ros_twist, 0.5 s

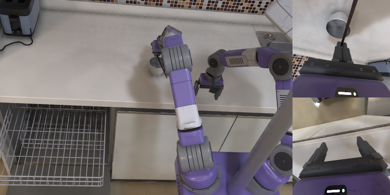R 428 35 945, 0 0 -100, 0 100 0, 94. L 643 251 997, 49 11 -87, -23 97 0, 6. Camera -570 483 2052, 66 -12 -75, -4 -99 12

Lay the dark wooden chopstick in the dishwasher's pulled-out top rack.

right_twist: {linear: {x: 0.000, y: 0.000, z: 0.000}, angular: {x: 0.00, y: 0.00, z: 0.00}}
right_gripper: {position: 0.094}
left_twist: {linear: {x: -0.029, y: 0.048, z: 0.001}, angular: {x: 0.00, y: 0.00, z: 0.08}}
left_gripper: {position: 0.006}
